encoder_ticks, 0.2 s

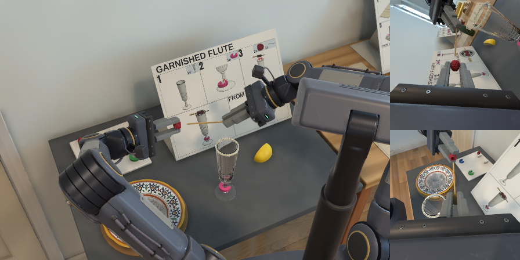R joints -2 25 23 98 30 45 97, 455 56 241, 7 82 -57, 100 -9 0, 9. L joints 44 17 22 107 61 69 -19, 467 196 236, 39 -91 -17, -34 3 -94, 18. Torso joints 455. Base. Camera -421 273 1150, 68 -10 -72, -17 -99 -2
2028,2330,2311,3168,2394,2556,3148,9,2552,2246,2302,3271,2747,2835,1833,18,455,0,0,2048

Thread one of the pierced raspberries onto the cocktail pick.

2028,2330,2311,3168,2394,2556,3148,0,2551,2243,2303,3273,2748,2833,1833,16,456,0,0,2048
